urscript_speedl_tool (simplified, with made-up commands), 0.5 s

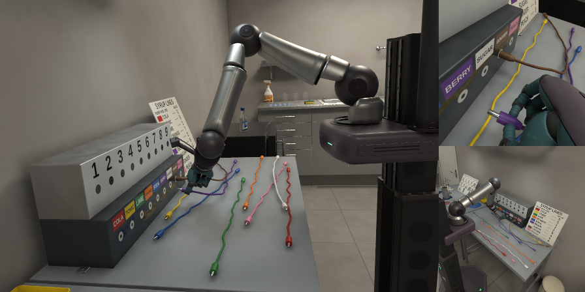R -129 368 1006, -42 91 4, 8 0 100, 3, tips 18 32 107, 19 56 109, 7 45 63, -11 43 56, -22 42 51. Base. Camera 416, -1 21 98, 100 7 0

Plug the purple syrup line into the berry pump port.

speedl(in_tool([0.045, 0.007, 0.037, -0.05, 0.02, 0.10]), a=5)
rq_move(255)
set_thumb([0.000, 0.000, 0.000])
set_index([0.000, 0.000, 0.000])
set_middle([0.000, 0.000, 0.000])
set_ring([0.000, 0.000, 0.000])
set_little([0.000, 0.000, 0.000])
set_base([0.000, 0.000, 0.000])
